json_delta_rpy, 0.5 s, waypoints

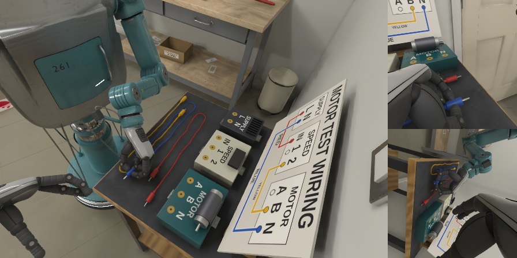R 521 -256 147, 81 30 -50, -35 94 0, 96, tips 15 -12 123, 21 106 124, 4 106 125. L 474 -84 18, 10 -58 -81, -98 -17 0, 2, tips 18 -33 106, 19 -55 108, 6 -43 72. Base. Camera 764 -210 579, -38 51 -77, 75 66 7

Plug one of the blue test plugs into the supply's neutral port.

{"right": {"position": {"x": -0.1, "y": -0.3, "z": -0.1}, "thumb": {"thumb_x": 0.0, "thumb_y": 0.1, "thumb_z": 0.0}, "index": {"index_x": 0.0, "index_y": -0.1, "index_z": 0.0}, "middle": {"middle_x": 0.0, "middle_y": -0.1, "middle_z": 0.0}}, "left": {"position": {"x": -0.3, "y": -0.2, "z": 9.8}, "grip": 0.00, "thumb": {"thumb_x": 0.0, "thumb_y": -3.9, "thumb_z": -2.9}, "index": {"index_x": 1.2, "index_y": 6.1, "index_z": -3.9}, "middle": {"middle_x": 0.1, "middle_y": -0.1, "middle_z": -5.7}}, "base": {"forward": -0.2, "left": -0.2, "turn_left": 0.0}}
